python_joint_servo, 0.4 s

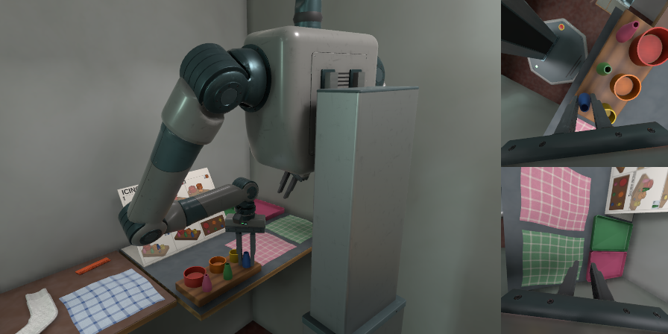R joints -4 27 2 124 27 -91 99, 500 -356 168, 43 6 -90, 90 8 44, 28. L joints 33 17 -88 113 33 -96 47, 313 -6 54, 0 0 -100, 70 71 0, 29. Torso joints 942. Base. Camera -494 591 658, 76 -59 -26, -61 -79 -2
right.servo_j([-0.061, 0.468, 0.028, 2.162, 0.473, -1.593, 1.726])
right.gripper.move(0.028)
left.servo_j([0.572, 0.296, -1.528, 1.965, 0.584, -1.673, 0.814])
left.gripper.move(0.029)
torso.move(0.942)
base.move(0.000, 0.000, 0.000)

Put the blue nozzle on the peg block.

left.servo_j([0.568, 0.298, -1.530, 1.952, 0.578, -1.659, 0.808])
left.gripper.move(0.025)
